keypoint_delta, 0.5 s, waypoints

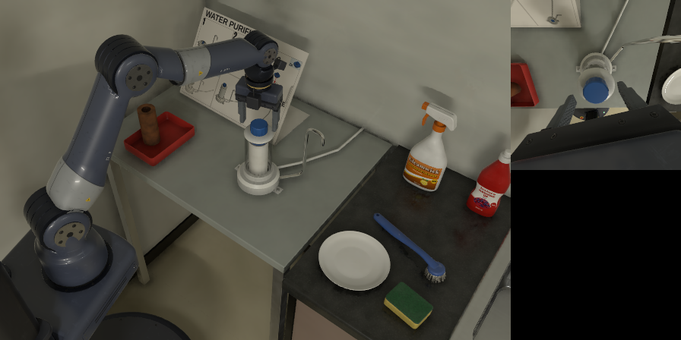R 14 885 1025, 0 100 1, 92 0 -38, 80. Camera 1109, 0 72 69, 100 -1 0

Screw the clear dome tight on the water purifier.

R454434465541506531540484530
